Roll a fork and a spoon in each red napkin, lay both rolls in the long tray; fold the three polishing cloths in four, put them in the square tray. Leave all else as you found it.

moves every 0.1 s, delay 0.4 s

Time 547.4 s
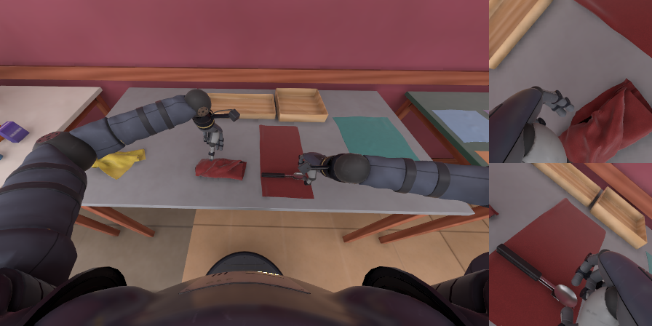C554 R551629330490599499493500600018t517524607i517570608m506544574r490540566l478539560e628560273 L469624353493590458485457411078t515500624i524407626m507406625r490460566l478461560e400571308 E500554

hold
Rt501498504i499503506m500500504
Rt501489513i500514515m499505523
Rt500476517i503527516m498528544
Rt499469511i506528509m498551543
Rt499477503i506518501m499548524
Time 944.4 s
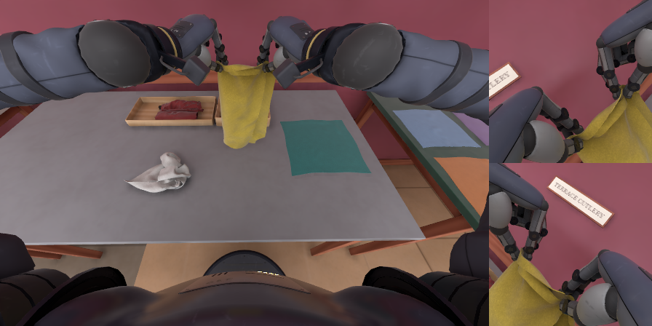C554 R509545354471576559464435566000t514539625i524550626m506553625r490543556l478542551e611538295 L483544355529576558464565433001t515464625i524449626m506447626r490457556l478458551e381533293 E500554

hold
hold
hold
B502500501
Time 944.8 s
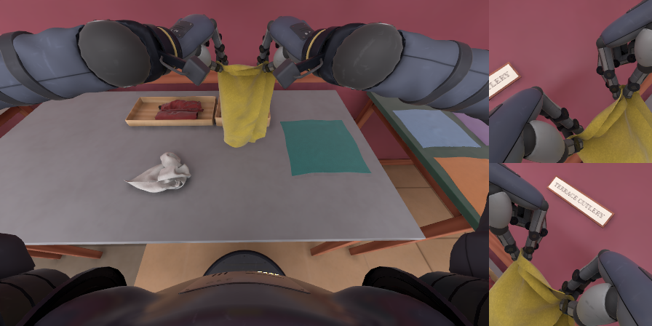C554 R509545354471576559464435566000t514539625i524550626m506553625r490543556l478542551e611538295 L483544355529576558464565433001t515464625i524449626m506447626r490457556l478458551e381533293 E500554

B510500504
B517500506
B517500506
hold
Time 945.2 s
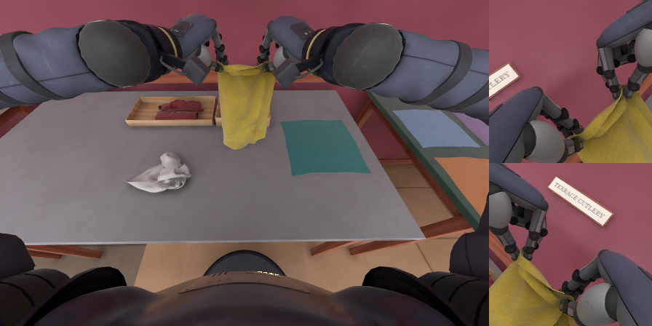C554 R509545354471576559464435566000t514539625i524550626m506553625r490543556l478542551e611538295 L483544355529576558464565433001t515464625i524449626m506447626r490457556l478458551e381533293 E500554

hold
hold
hold
hold
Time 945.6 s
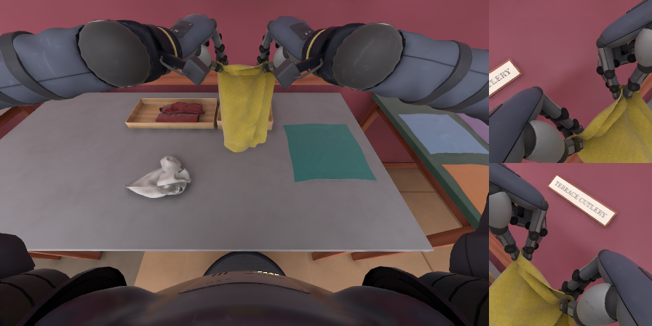C554 R509545354471576558464435567000t514539625i524550626m506553625r490543556l478542551e612538293 L483545355529576558464565433001t515464625i524449626m506447626r490457556l478458551e381532291 E500554

hold
hold
hold
hold
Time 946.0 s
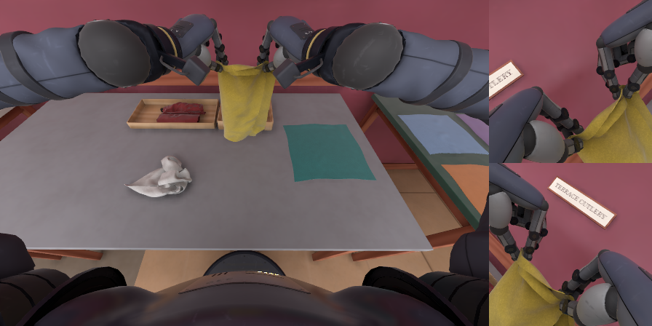C554 R509544354471575559464434566000t514539625i524550626m506553625r490543556l478542551e611539296 L483544355529576558464565434001t515464625i524449626m506447626r490457556l478458551e381533293 E500554

hold
hold
R500500508 L499500508
R499499516 L498500516
